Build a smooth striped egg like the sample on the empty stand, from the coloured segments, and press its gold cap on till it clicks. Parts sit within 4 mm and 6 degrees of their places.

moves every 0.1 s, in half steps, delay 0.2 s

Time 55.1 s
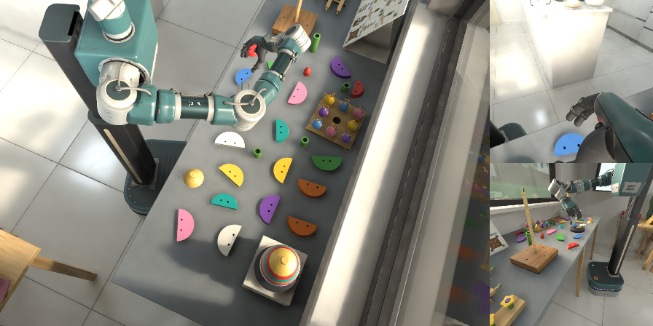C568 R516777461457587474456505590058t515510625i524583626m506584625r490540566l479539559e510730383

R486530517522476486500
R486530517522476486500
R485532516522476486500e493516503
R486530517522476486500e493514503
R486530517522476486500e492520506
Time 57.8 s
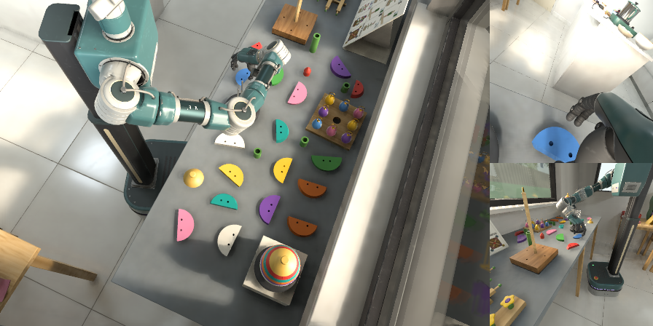C568 R512805470488599501421490561058t515510625i524583626m506584625r490540566l479539559e503746386

R498508501
R498506501
R497506499
R497506499
hold
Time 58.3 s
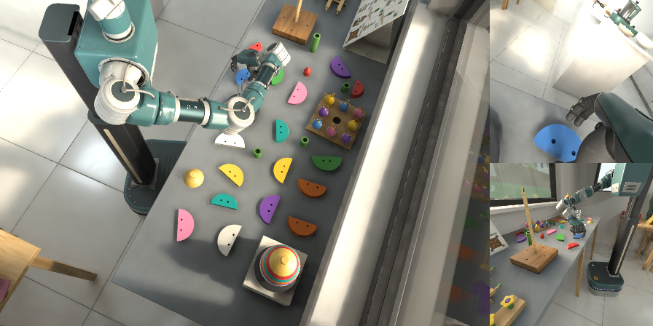C568 R512808470488599501421490561058t515510625i524583626m506584625r490540566l479539559e502747387

R498502501
hold
hold
hold
hold
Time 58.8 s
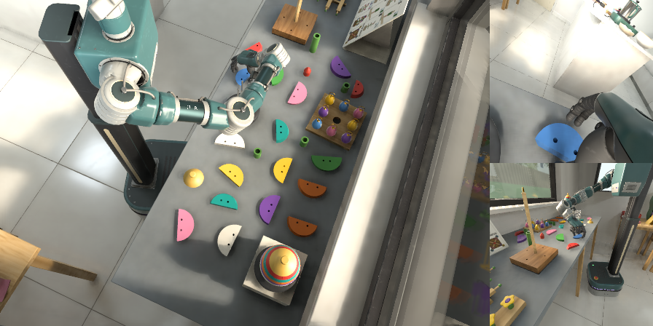C568 R511809470488599501421490561058t515510625i524583626m506584625r490540566l479539559e502747387

hold
R499500498
hold
R497500499
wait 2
Rt500501500i500499500m500499500
Rt500506500i500495500m500493500
Rt500510500m500490500
R497502499t500504500i500495500m500495500
Rt500504500i500495500m500496500
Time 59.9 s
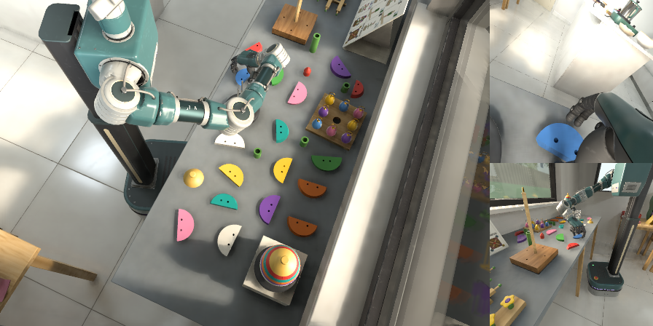C568 R511809469488599501421490561055t515512625i524582626m506582625r490540566l479539559e502747387

Ri500499500m500499500
Rt500506499i500498499m500496499r500500498l500501499
Rt501507499i500498500m500496499r500500497l501500497
Rt501507499i500497500m500495499l501501497
Rt500506499i500497500m500495499r500500497
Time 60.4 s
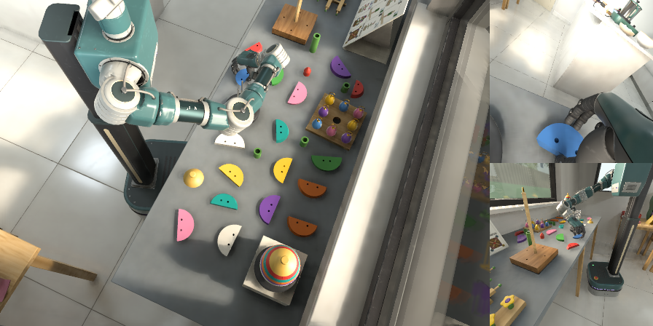C568 R511809469488599501421490561042t515519625i524576625m506575625r490540565l478539559e502747387

Rt500507499i499496499m500494499r500500497l500500498
Rl500500498
Ri500498500m500495499r500500497l500500498
hold
Rr500501498l500501498
